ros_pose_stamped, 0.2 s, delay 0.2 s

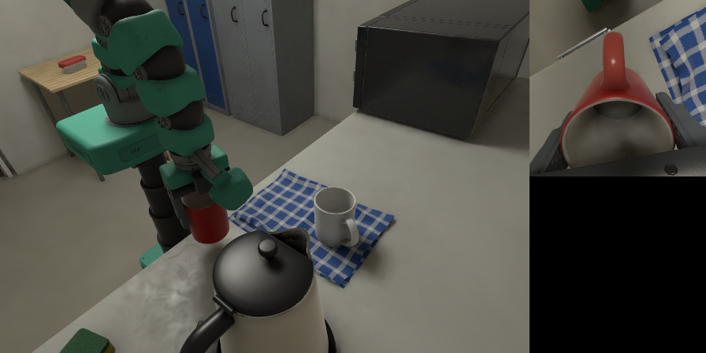R 535 -147 1000, -1 -1 -100, 25 97 -2, 80. Camera 974 -391 1438, -58 54 -61, 73 68 -10
pose: {position: {x: 0.5347, y: -0.1466, z: 0.9997}, orientation: {x: -0.128, y: -0.992, z: 0.008, w: 0.003}}
gripper: {position: 0.0796}

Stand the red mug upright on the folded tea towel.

pose: {position: {x: 0.5555, y: -0.0474, z: 0.9998}, orientation: {x: -0.128, y: -0.992, z: 0.004, w: 0.002}}
gripper: {position: 0.0604}
